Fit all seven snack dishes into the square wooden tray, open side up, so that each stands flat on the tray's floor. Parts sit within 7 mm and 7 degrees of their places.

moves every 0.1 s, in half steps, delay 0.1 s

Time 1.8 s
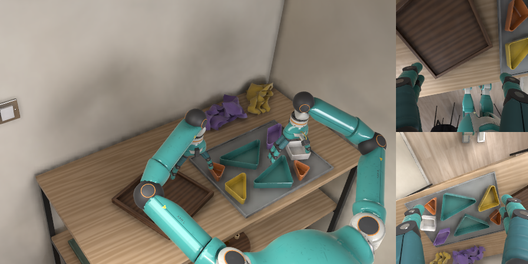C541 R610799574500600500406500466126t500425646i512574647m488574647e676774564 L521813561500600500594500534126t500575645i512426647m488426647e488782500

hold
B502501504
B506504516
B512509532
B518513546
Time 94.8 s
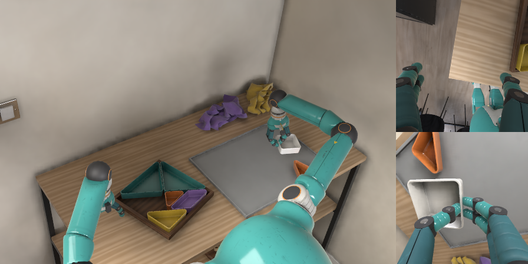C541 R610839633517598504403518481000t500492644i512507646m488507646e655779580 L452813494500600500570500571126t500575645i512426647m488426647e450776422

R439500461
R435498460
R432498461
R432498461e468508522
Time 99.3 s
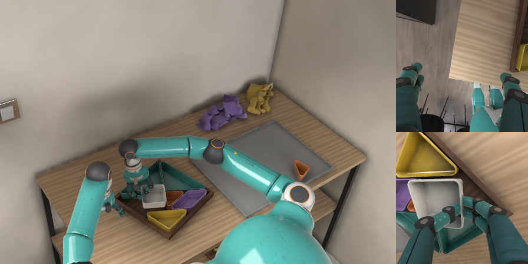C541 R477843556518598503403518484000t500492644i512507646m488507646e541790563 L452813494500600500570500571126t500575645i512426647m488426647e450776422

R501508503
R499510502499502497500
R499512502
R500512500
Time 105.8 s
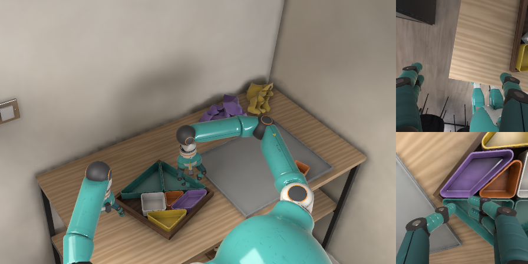C541 R528841576515599502402515485020t500481645i512518646m488518646e593787597 L452813494500600500570500571126t500575645i512426647m488426647e450776422

R580498525499500502500
R581500526
R582502529
R582500529500500500500e589482490
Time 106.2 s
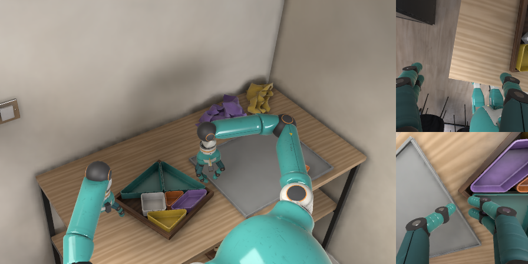C541 R545841582514599501402514484020t500481645i512518646m488518646e613787598 L452813494500600500570500571126t500575645i512426647m488426647e450776422

R582498529e595482485
R583498530499500502500
R582500532
R581498531
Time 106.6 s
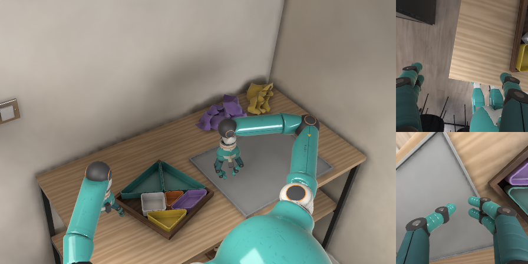C541 R564841588512599501402512484020t500481645i512518646m488518646e634783593 L452813494500600500570500571126t500575645i512426647m488426647e450776422

R578496531500500500500
R576498527
R575502525
R576502523501500503500
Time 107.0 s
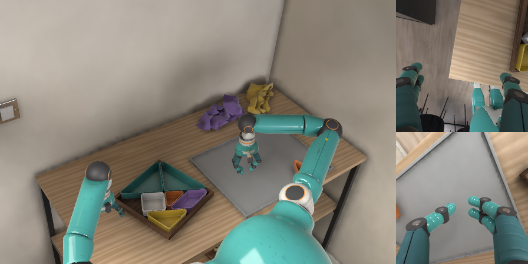C541 R581840595512599501402512484020t500481645i512518646m488518646e650780584 L452813494500600500570500571126t500575645i512426647m488426647e450775422

R576502523
R572500525
R567500529
R564500527e540496459
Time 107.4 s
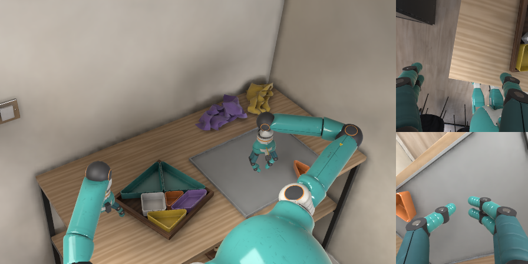C541 R598840600510599501402510484020t500481645i512518646m488518646e662776573 L452813494500600500570500571126t500575645i512426647m488426647e450775422

R564502524499500502500
R561502525
R558500525
R556500524
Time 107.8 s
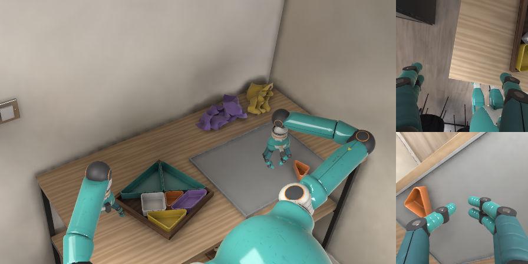C541 R611841606509600500402509484020t500481645i512518646m488518646e669775565 L452813494500600500570500571126t500575645i512426647m488426647e450776422

R554502520502500501500
R551502518
R548500516
R543500515
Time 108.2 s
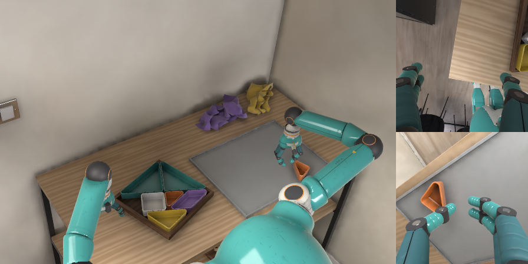C541 R623841610509600501402509484020t500481645i512518646m488518646e673774558 L452813494500600500570500571126t500575645i512426647m488426647e450776422

R539502514499502502500
R531508511
R524512507
R515516503e506506495
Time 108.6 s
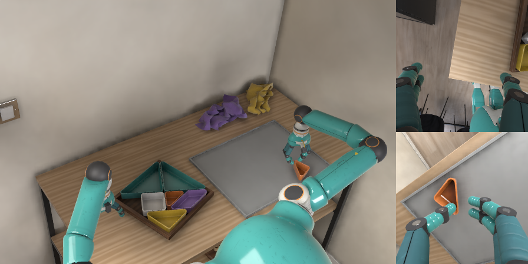C541 R632843613508600500401508485020t500481645i512518646m488518646e674773556 L452813494500600500570500571126t500575645i512426647m488426647e450776422

R506518502
R500512500
hold
hold
